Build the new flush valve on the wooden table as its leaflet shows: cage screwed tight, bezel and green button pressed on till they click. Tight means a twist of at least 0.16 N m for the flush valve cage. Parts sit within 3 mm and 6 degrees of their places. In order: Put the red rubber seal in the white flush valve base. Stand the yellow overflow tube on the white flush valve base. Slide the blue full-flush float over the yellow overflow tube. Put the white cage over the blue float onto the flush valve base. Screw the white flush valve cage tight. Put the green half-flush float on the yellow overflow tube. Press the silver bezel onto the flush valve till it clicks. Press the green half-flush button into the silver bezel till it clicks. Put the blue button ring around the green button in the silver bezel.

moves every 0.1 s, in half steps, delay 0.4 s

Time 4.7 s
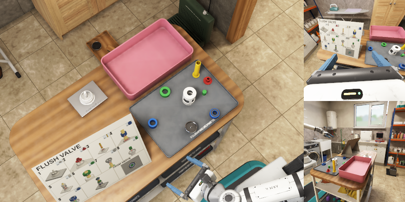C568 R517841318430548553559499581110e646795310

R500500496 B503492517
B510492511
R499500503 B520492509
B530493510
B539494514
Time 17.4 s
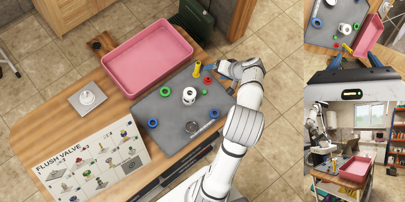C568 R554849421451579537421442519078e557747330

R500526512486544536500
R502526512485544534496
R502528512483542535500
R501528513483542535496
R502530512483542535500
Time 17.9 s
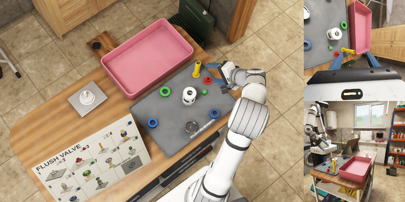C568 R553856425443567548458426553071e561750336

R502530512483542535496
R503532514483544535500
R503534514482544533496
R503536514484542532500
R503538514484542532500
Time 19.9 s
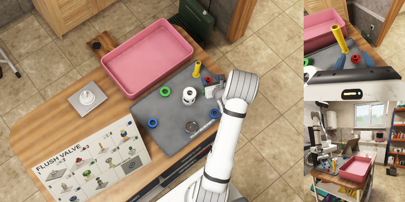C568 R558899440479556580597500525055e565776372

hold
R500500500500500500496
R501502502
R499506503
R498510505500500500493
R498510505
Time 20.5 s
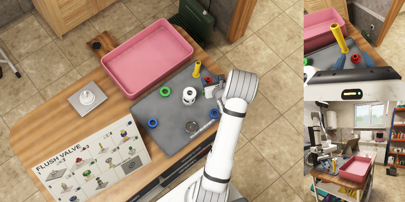C568 R557900441479556580597500525055e565777372

R501510506
R500510504500500500493
R500510504
R498510505
R498510505500500500497
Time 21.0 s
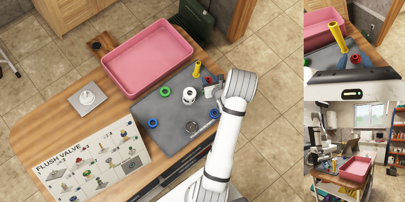C568 R557902442479556580597500525044e565779374

R500510504
R500510504
R500506504
R499502503
hold
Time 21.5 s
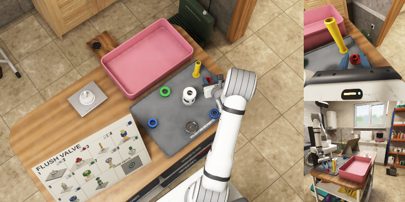C568 R557905443479556580597500525034e565781376

hold
R500500500500500500467
hold
hold
hold
hold
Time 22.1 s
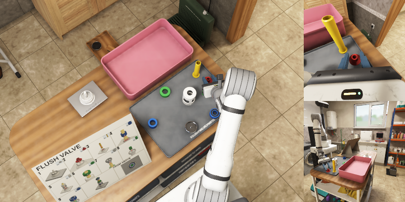C568 R557906444479556580597500525034e565783377

hold
R500498500
R500488500
R500474500
R499450498
R496428497
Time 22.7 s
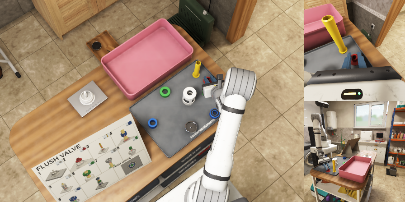C568 R557906444479556580597500525019e565783377

R491408496500496500500
R485398494500492500500
R478396489500488500500
R469398485500484500500
R455402481500482500500
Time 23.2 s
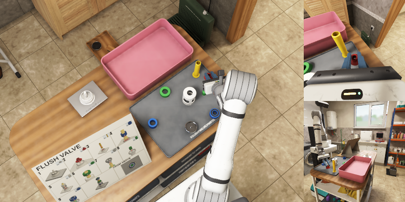C568 R556893444479556580597500525019e563774370

R443408477500480500500
R431418470500478500500
R420430464500476500500
R411448460501474502500
R403462458501474502500
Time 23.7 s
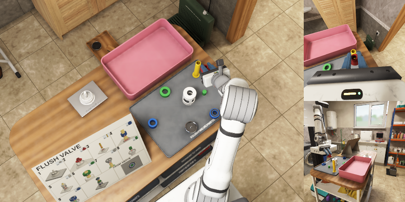C568 R548866440469556577593500538019e557756349

R397476459500474500500
R393486461500474500500
R392500462498472501500
R392508466499472503500
R391514469501472502500
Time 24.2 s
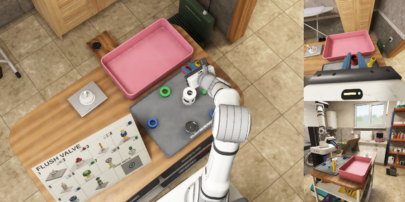C568 R524851429453556568582499557019e548747332

R390520472500472500500
R391526476500472500500
R391530481499472503500
R394532486499472503500
R394534491500474500500
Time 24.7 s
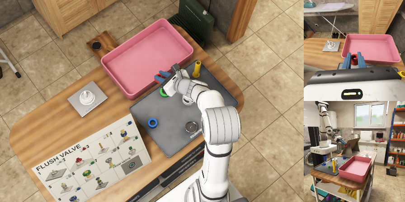C568 R495852419437556554565499576019e541746330

R394538495500476500500
R396540499500476500500
R396542503501478502500
R396542507501480502500
R397542509500482500500
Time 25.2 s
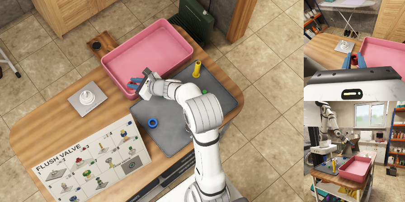C568 R466860415426556537545500589019e530752341

R399544513500484500500
R402544518501488502500
R408544519
R422536516500498500500
R440528511
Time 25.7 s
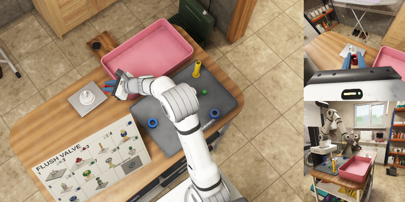C568 R438871416421557522527500596019e515763353

R461520508
R477514504
R488508502
R494502501
hold
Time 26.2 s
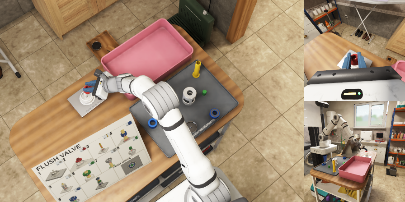C568 R417880419420557519522500597019e501776360

R500500500
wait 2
R498510497
R496518493
R496520493
R497516495
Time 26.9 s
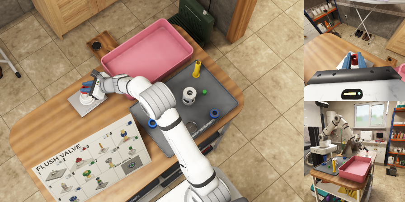C568 R415882420420556519523500597019e499778361

R498516497
R499520498
R500530500
R500538500
R500540500
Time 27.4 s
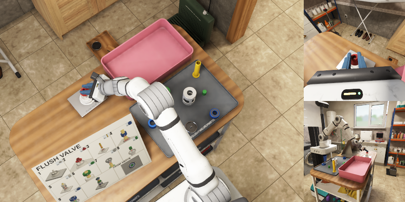C568 R414886419420556519523500597019e497780362

R502538499
R502526499
R500514500
R500506500
hold
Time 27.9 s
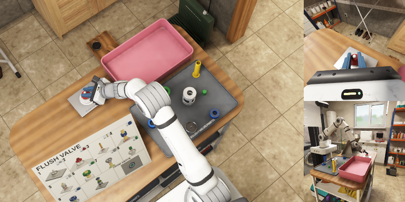C568 R414894418420556519523500597019e494786365

hold
R502502499500500500514
R502502499500500500511
hold
hold
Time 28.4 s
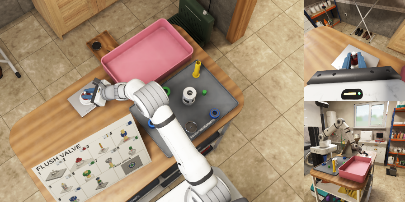C568 R414898419419556519523500597019e493789366

R503496498
R513490495
R530478492
R551464490500502500500
R572458490500506500500
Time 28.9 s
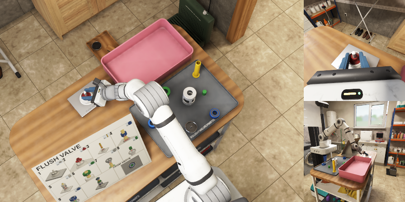C568 R414898418419556519523500597030e493789367

R586456493500512500500
R596462499500518500500
R603468504498522501500
R606474509498526501505
R606478514500528500500
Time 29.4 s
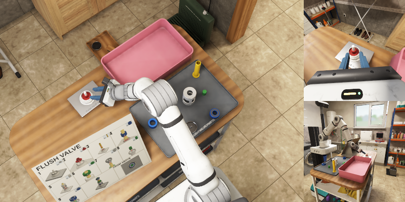C568 R427891416420556522526499597030e500780364

R606484517500530500506
R606486518500532500500
R609490519500532500504
R610490521500534500500
R609492524500534500503
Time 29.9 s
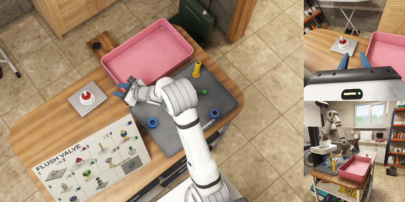C568 R455883419427555539547500588036e515768360

R608494525500534500500
R609498526501534497504
R610498528501534497500
R611500527500534500504
R610500528500532500500
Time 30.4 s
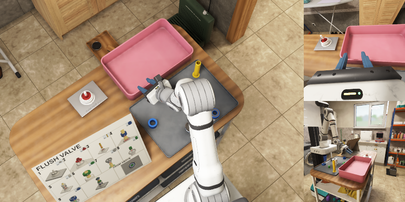C568 R485881425441555559572501570043e528762357

R608502529500528500504
R608504529500526500500
R606506530500524500503
R603508532500522500500
R588508531502516499500
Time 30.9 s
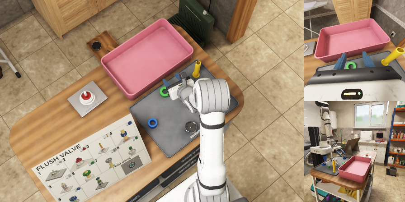C568 R514880432462555574589500546054e539761357

R568508528502510499500
R547508522
R528508517
R513506511
R504504507
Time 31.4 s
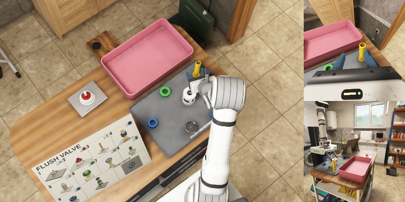C568 R541882440475555580596500529058e551763360

hold
hold
R500500500
hold
hold
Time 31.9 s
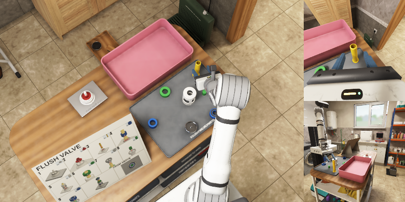C568 R546884444477555580596500528058e555765363

R498504508500500500496
R494510517499500498490
R491516525
R491518528500500500491
R491516525
R494514522500500500496
R495512516
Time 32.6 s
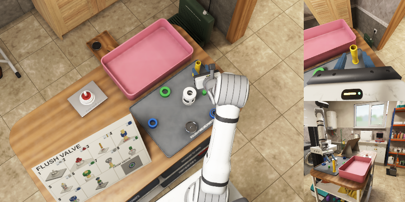C568 R545885446477555580596500528048e555767364

R498508513
R499504507
hold
hold
hold
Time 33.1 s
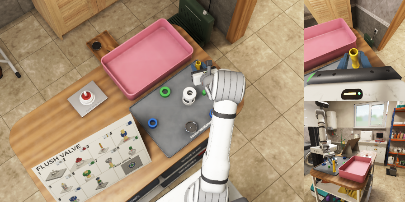C568 R543889452477555580596500528037e553771369

R500500500500500500463
hold
hold
hold
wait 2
R500492500
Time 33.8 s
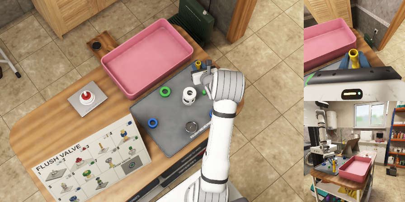C568 R543890453477555580596500528026e553772370

R500480500
R499462498
R499444498
R490434499500498500500
R472438495500494500500
R446446489500488500500
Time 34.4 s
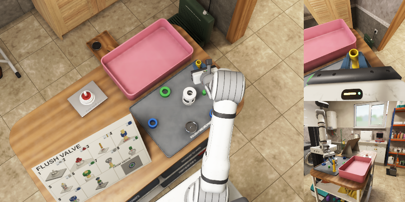C568 R543888453477555580596500528023e553771369

R419456481500482500500
R401464475500478500500
R394470474500476500500
R391476474500472500500
R390482472498470501500
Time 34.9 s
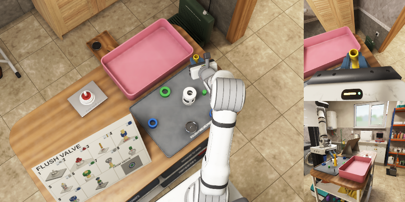C568 R537873452473555579595500532023e550761358

R389484473499468503500
R389486473501466502500
R389488473501466502500
R389490470500466500500
R389492470500464500500
